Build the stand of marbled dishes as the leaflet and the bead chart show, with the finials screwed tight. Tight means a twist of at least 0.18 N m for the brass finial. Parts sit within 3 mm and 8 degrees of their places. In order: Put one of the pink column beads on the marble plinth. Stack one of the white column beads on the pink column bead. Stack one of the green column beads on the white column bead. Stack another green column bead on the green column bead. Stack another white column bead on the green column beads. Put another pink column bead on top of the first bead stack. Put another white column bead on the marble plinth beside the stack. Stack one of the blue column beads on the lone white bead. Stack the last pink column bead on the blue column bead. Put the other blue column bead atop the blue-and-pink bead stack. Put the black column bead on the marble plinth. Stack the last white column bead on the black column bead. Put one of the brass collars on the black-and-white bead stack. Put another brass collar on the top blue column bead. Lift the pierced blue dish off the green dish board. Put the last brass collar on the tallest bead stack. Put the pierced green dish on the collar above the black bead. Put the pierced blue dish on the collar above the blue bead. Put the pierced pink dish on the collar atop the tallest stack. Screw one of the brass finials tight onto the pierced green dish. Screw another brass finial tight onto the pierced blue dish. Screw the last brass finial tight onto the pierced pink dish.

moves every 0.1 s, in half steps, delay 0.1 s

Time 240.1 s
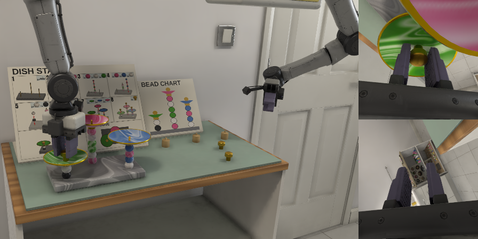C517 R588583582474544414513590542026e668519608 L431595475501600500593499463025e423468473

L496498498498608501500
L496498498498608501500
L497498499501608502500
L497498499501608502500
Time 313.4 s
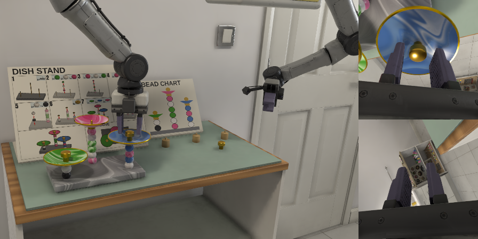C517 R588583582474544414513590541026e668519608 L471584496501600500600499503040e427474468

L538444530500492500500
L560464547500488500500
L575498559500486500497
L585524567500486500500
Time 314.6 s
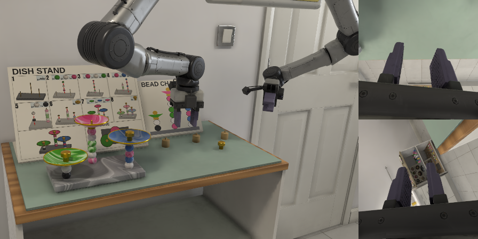C517 R588583582474544414513590542026e668519608 L512589530500600500596500529042e462524469

L581538569502486499500e588568553
L580538568500486500500
L579536569500486500500
L576532561500488500500
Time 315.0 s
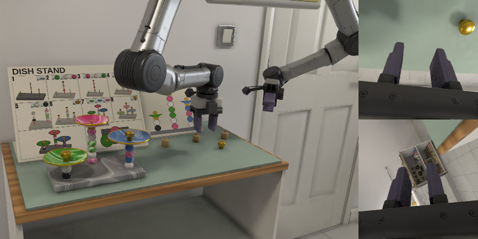C517 R588583582474544414513590542026e668519609 L529597544500600500592500539042e481539479

L567526555500490500500
L549520540502492499500
L528514525502494499500
L511506510
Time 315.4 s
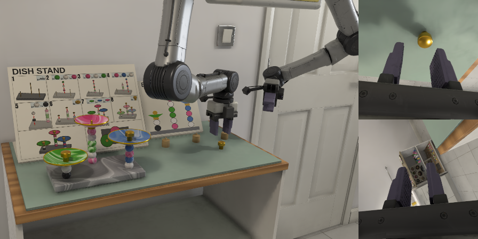C517 R588583582474544414513590542026e668519609 L543602556500600500589500546042e497546489

hold
hold
L499500498
hold
hold
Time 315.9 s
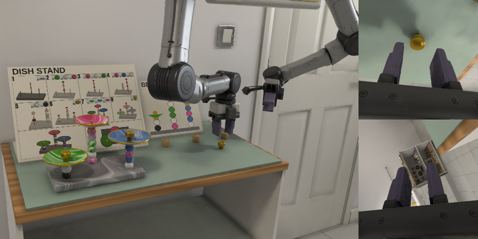C517 R588583582474544414513590541026e668519609 L544603557501600501588499547042e498546490

L500510500
L501522497
L501538497
L500546500e499502513
L498540501
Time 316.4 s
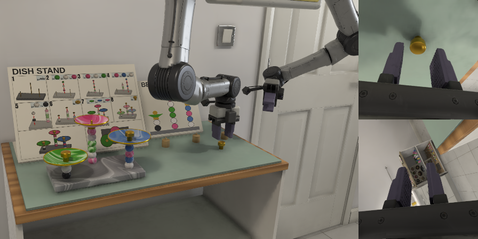C517 R588583582474544414513590541026e668519609 L544608557501600500588499547042e499546491

L498526501
L501514497
hold
hold
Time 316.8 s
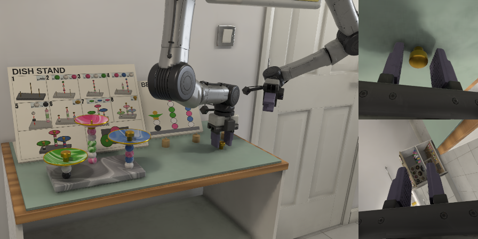C517 R588583582474544414513590541026e668519608 L544614557501600501588499547042e499547492

L500498500500500500460
L499500498500500500460
L499500498500500500460
hold
hold
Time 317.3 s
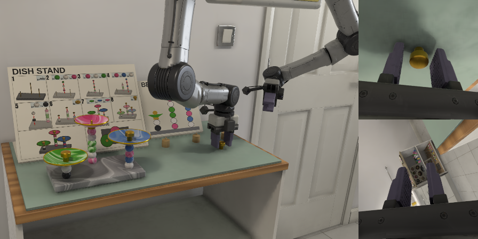C517 R588583582474544414513590541026e668519608 L544614557501600501588499547041e498547492

L500500500500500500464
hold
hold
L500498500
L499488498
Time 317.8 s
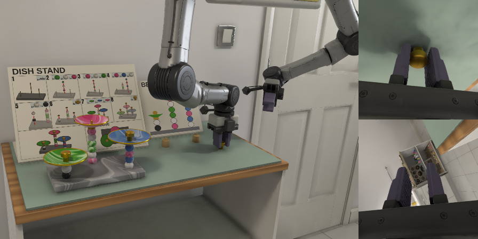C517 R588583582474544414513590541026e668519608 L544614557501600501588499547025e498547492

L493478493
L470470474500494500500
L446466451498486501500
L429462436498482501500
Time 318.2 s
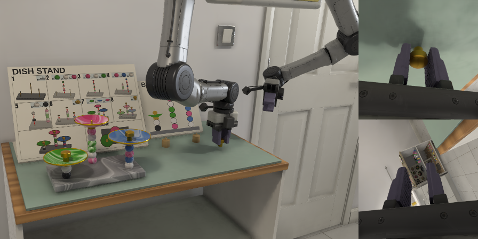C517 R588583582474544414513590542026e668519608 L542610554501600501588499548025e496545489

L423460430500480500500e436458424
L420458430501480502500e429448424
L421458427501480502500
L421460427500480500500
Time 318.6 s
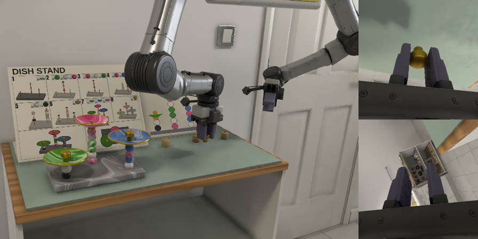C517 R588583582474544414513590541026e668519609 L526602540500600500580499560025e484537473

L419462428500480500500
L418460429500480500500
L419460431500480500500e420410451
L414458438498480501500e412404465
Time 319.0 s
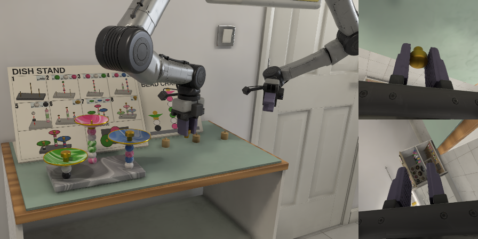C517 R588583582474544414513590541026e668519608 L510593525500600501571499571025e469521459

L406458448498480501500
L401458458500480500500
L398460465500482500500
L395458472500482500500
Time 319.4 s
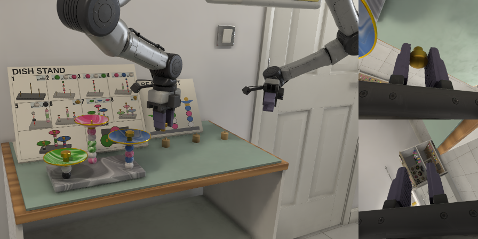C517 R588583582474544414513590541026e668519608 L491584514500600500559499580025e451500454

L393458473500480500500
L401462475501482502500
L411468478501484502500
L415470480500484500500e407386638
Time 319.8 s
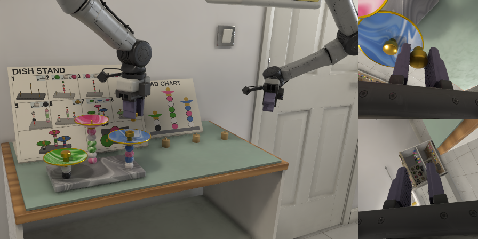C517 R587583582473543414513590541026e668519608 L469576508500600501548499588025e430473463

L408468482499482498500e435388630
L404466478498482501500e466400590
L419476476498482501500e488428548
L444494483498486501500
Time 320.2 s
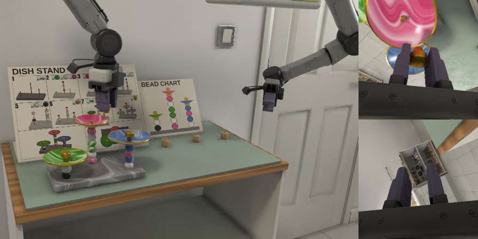C517 R587583582473544414513590541026e668519608 L451569504500600501537499593025e416451488

L471516492500490500500
L491522496500494500500
hold
hold
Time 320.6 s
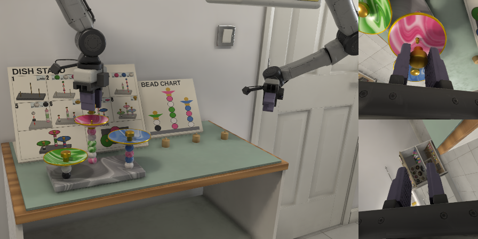C517 R588583582474544414513590541026e668519608 L443571501500600501530499596025e416448489

hold
hold
L500510500
L501520497
L502524496
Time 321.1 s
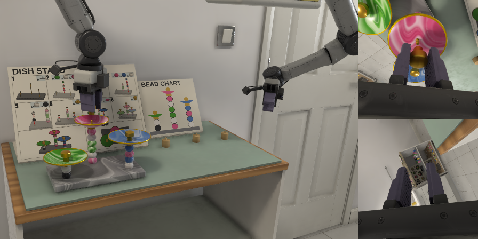C517 R587583582474544414513590542026e668519608 L443572501500600501530499596025e416449488

L502522499
L500518500
L500514500
L500508500
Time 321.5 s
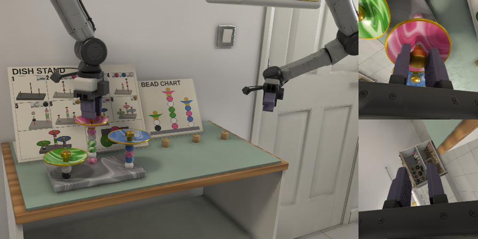C517 R588583582474544414513590542026e668519608 L443576501500600501529499596025e417455484

hold
hold
L500500500500542500500e501502497
L500500500500586500500
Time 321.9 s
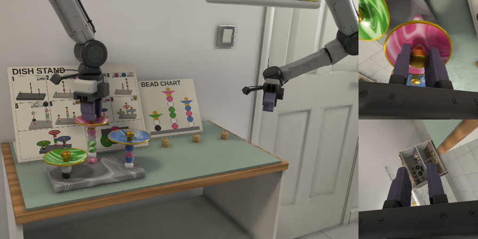C517 R588583582474544414513590542026e668519608 L443577501500600501530499596025e418456483

L502502499500606500500e500502496
L502502499500608500500
L502502499500608500500e500502493
L500502500500608500500
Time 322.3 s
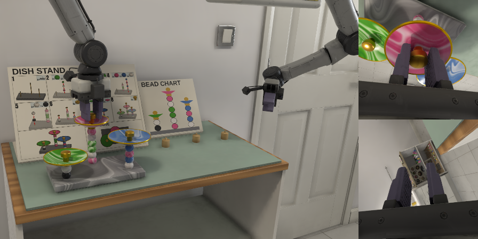C517 R587583582474544414513590541026e668518608 L443577501500600501583499556025e418456483

L500502500500608500500e500502496
L499502498500608500500e500504496
L499502498500608500500
L499502498501608502500e498502497
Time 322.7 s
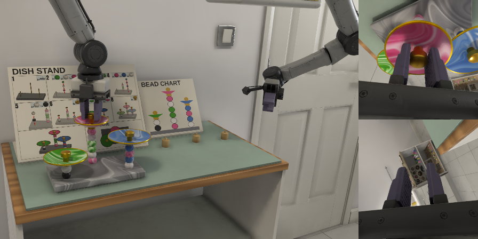C517 R588583582474544414513590541026e668519608 L443577501501600500598499482025e418456483

L500502500500608500500e501502494
L500502500500606500500
L500500500500608500500e500502496
L502500499500608500500
